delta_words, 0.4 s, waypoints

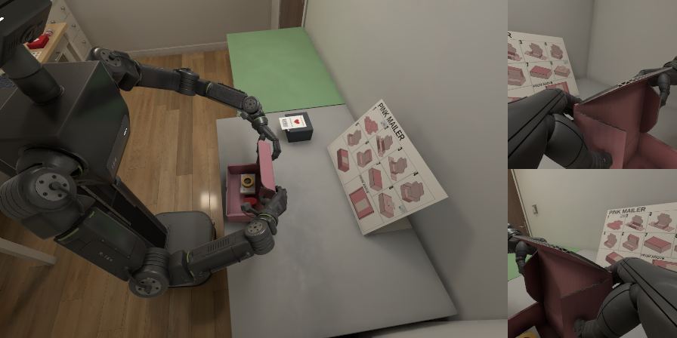R 33 709 380, -26 64 73, 87 -17 46, 35, tips 12 18 104, 17 64 105, 3 66 105, -10 65 102, -23 66 92. L 27 709 536, -20 63 -75, -91 16 38, 38, tips 12 -15 105, 17 -64 105, 4 -67 105, -11 -64 102, -23 -65 91. Base. Camera 867, -2 83 56, 100 3 0

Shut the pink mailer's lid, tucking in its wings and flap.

R right 4 down 7 away 7 tipaway 2 cw 9 tipleft 12 close 11t501506500i500495500m500494500r500492500l500493500 L right 3 down 7 near 7 tipnear 3 ccw 9 tipleft 12 close 13t501492498i500506499m500506499r500506500l500507500 B500500500
